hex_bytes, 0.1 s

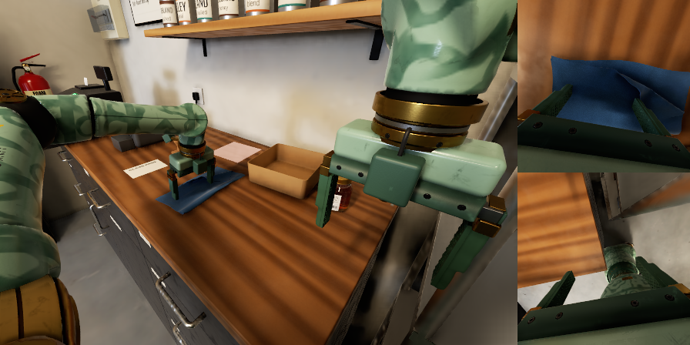R 127 180 171, 0 100 0, 74 0 -67, 110. L -194 351 543, -15 98 12, 67 1 74, 108. Camera 1270, 0 49 87, 100 0 0

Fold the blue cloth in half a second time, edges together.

8008008008008008000007F883F7D28087B16CB4E1
